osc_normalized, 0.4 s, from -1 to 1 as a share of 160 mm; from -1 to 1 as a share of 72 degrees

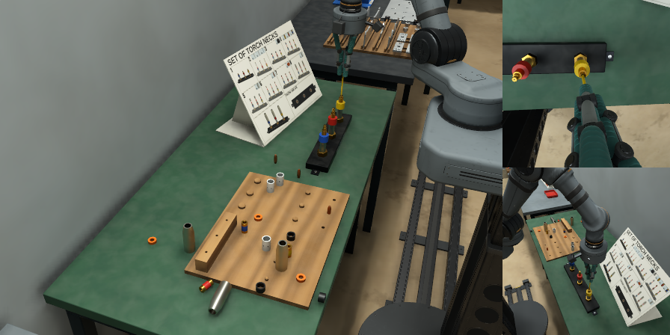R 432 -347 202, 0 0 -100, 68 -73 0, 7. Base. Camera 165 1161 892, 29 -76 -58, -93 -36 0

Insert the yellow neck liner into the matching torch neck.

[0.002, -0.004, -0.030, 0.000, 0.000, 0.000, 1.00, 0.000, 0.000, 0.000]
